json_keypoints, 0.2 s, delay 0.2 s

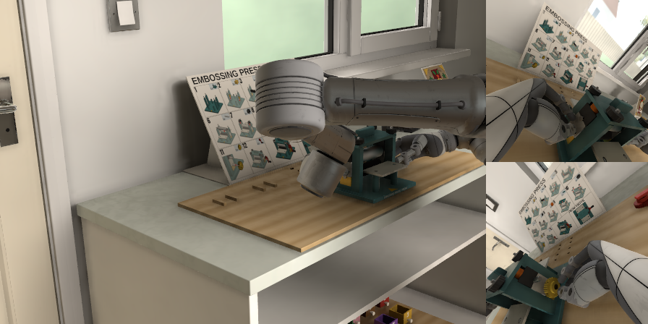R 552 -111 811, -1 97 -25, 98 -3 -17, 4, tips 17 40 134, 26 60 136, 7 60 135, -11 44 71. L 561 104 832, -3 -93 -37, -100 3 0, 5, tips 17 -40 134, 26 -61 136, 7 -61 135, -11 -43 71. Base. Camera -282 1229 1281, 69 -67 -29, -70 -71 -3
{"right": {"points": [553.5, -227.4, 840.7, 540.0, -110.9, 812.6, 564.1, -111.6, 808.4], "thumb": [16.7, 39.5, 134.1], "index": [25.9, 60.0, 135.5], "middle": [6.5, 60.4, 135.3], "ring": [-10.7, 43.6, 71.3]}, "left": {"points": [563.6, 215.3, 876.6, 548.3, 104.2, 832.2, 572.9, 103.5, 832.2], "thumb": [16.8, -40.1, 134.4], "index": [25.7, -61.0, 135.6], "middle": [6.5, -61.0, 135.3], "ring": [-10.8, -43.2, 71.3]}, "base": [0.0, 0.0, 0.000]}

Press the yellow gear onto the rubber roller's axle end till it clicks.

{"right": {"points": [554.1, -219.5, 841.2, 542.1, -103.0, 812.9, 563.1, -103.7, 809.2], "thumb": [16.8, 41.3, 133.5], "index": [25.6, 59.7, 134.9], "middle": [6.5, 58.8, 134.8], "ring": [-10.7, 43.6, 71.1]}, "left": {"points": [563.1, 209.7, 877.0, 545.2, 98.9, 832.5, 572.8, 97.9, 832.4], "thumb": [17.2, -40.0, 134.5], "index": [27.5, -66.5, 137.2], "middle": [6.5, -61.4, 135.5], "ring": [-10.8, -43.3, 71.7]}}
